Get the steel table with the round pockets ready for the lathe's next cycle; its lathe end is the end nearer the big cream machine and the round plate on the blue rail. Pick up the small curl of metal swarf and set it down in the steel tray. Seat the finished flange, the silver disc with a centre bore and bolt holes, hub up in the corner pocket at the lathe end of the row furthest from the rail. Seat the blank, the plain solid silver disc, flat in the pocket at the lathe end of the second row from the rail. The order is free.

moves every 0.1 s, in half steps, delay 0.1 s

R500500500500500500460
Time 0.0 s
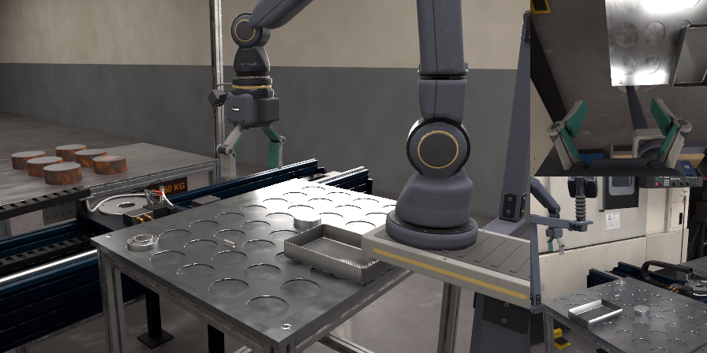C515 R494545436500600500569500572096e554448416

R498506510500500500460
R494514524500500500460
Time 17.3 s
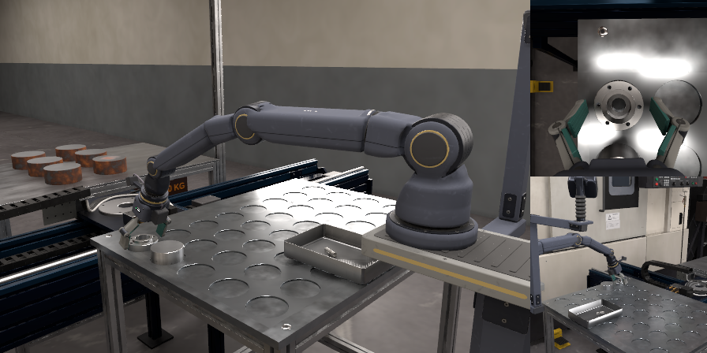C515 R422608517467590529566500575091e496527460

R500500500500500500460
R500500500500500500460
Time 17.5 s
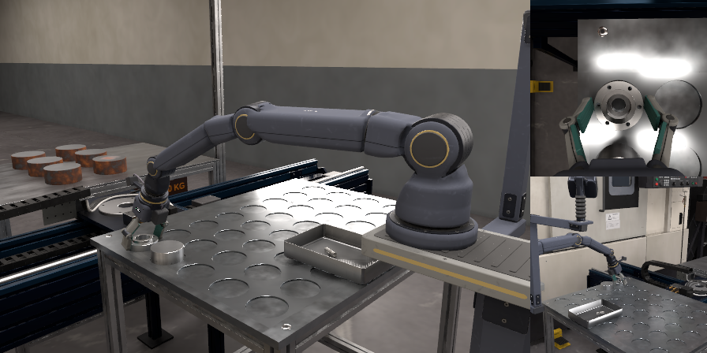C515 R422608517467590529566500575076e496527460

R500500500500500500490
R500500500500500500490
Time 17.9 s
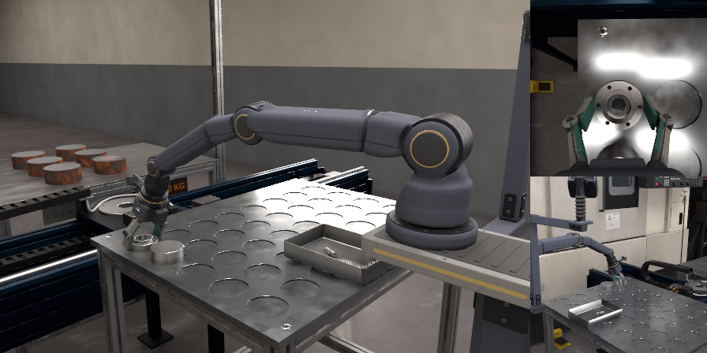C515 R422608517467590529566500575075e496527460

R500498500
R500488500
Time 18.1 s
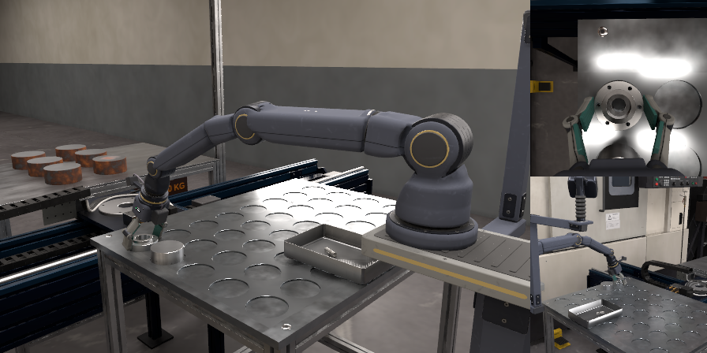C515 R422608517467590529566500575075e496527460

R500474500
R500460500
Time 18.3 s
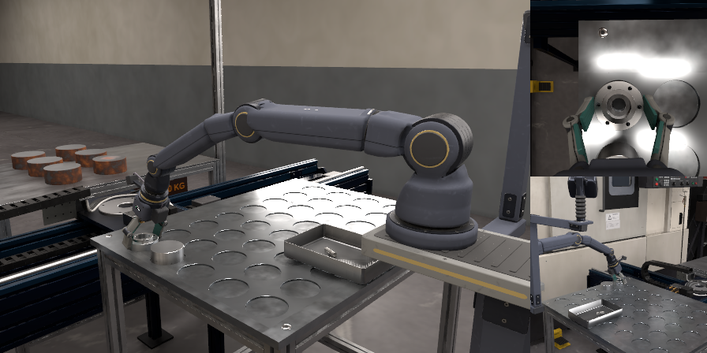C515 R422606517467590529566500575075e496526460

R500454500
R500470500
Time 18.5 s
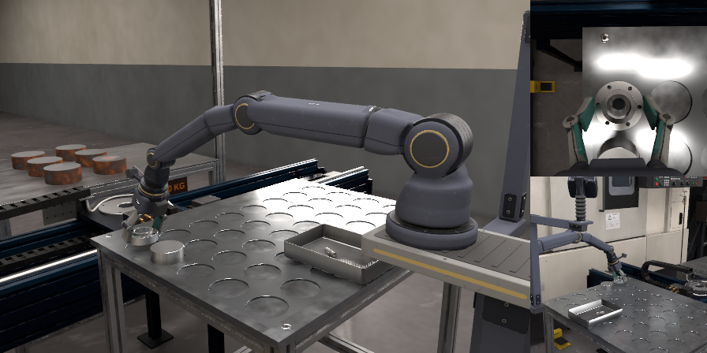C515 R422601517467590529566500575075e496522459

R500490500
hold
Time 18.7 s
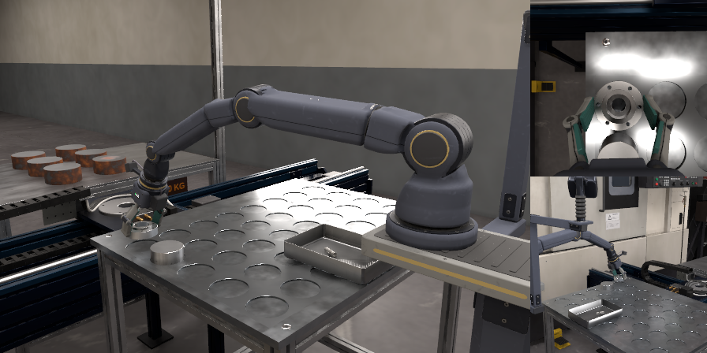C515 R422599517467590529566500575075e496519459

hold
R508484492500504500500
R520470482500508500500
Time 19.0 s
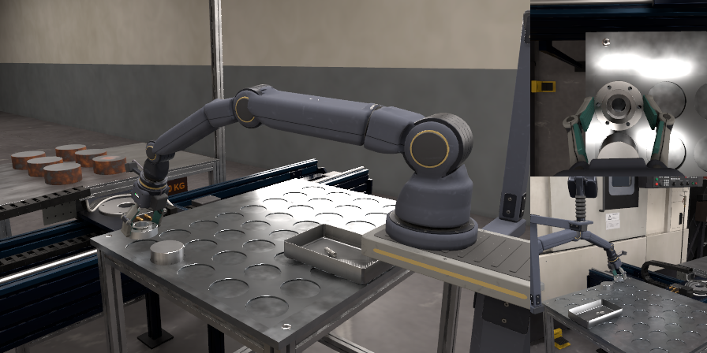C515 R422599517467590529566500575075e496519459

R540468462500512500500
R559476439500514500500
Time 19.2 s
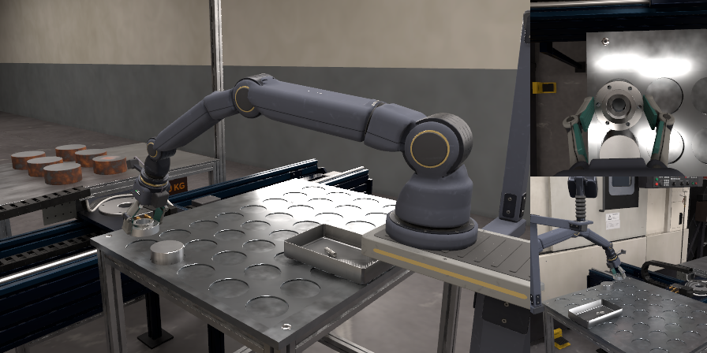C515 R424596515468590530569500573075e496513457

R573482429500518498500
R579490425498520498500
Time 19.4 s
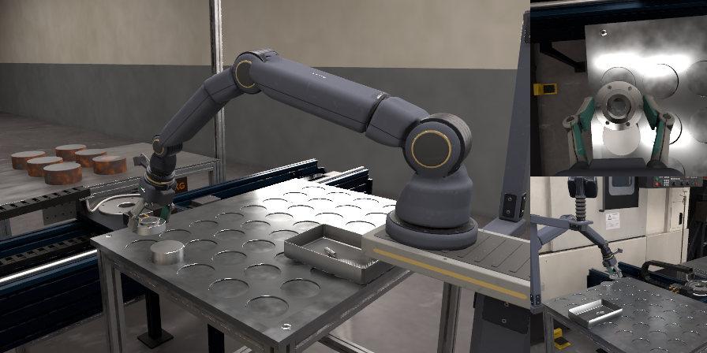C515 R431593509469589532572501569075e497501452

R579498423498518498500
R579500423500518498500
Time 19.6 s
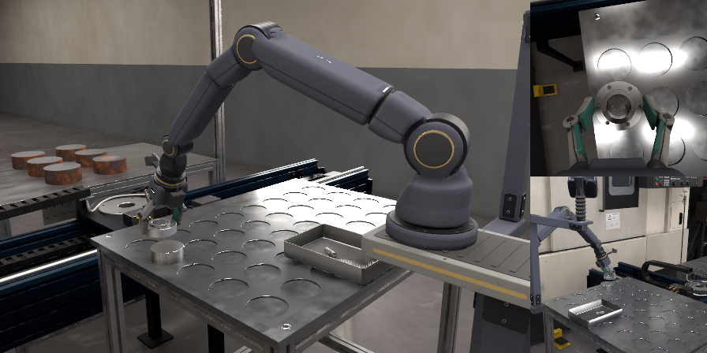C515 R439592501471590534577501563075e498491445

R579500425500520498500
R579500425498520498500
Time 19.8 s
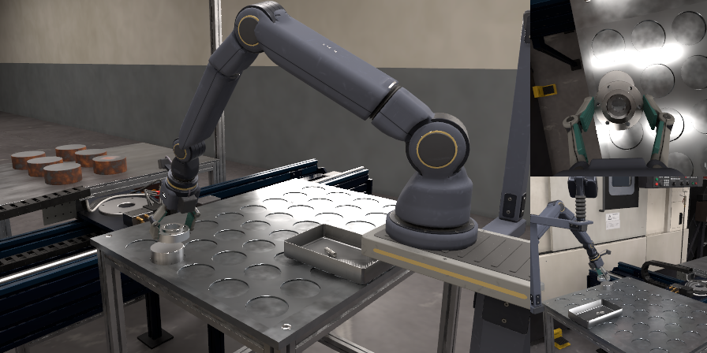C515 R448592492474590536581501558075e499485438

R579502423498518498500
R579502423500518498500
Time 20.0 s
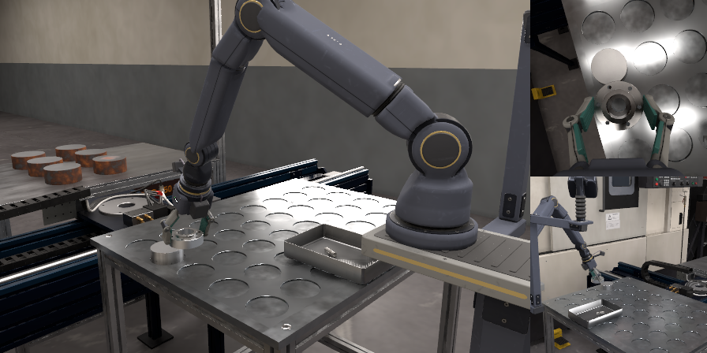C515 R455592486476590537585501553075e500480430

R579500425500520498500
R577500425500520498500
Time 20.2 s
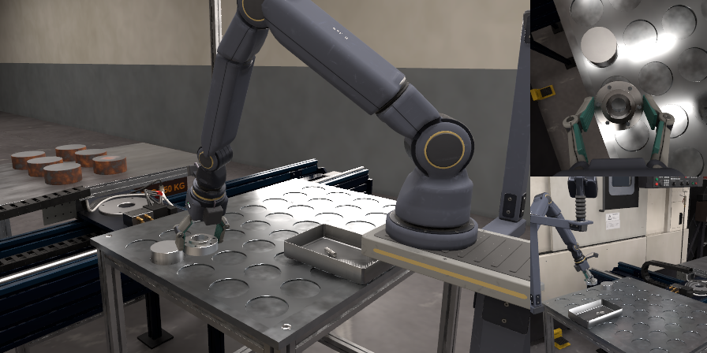C515 R466592475479590539589501546075e501477422

R577502423500518498500
R577504425500518498500
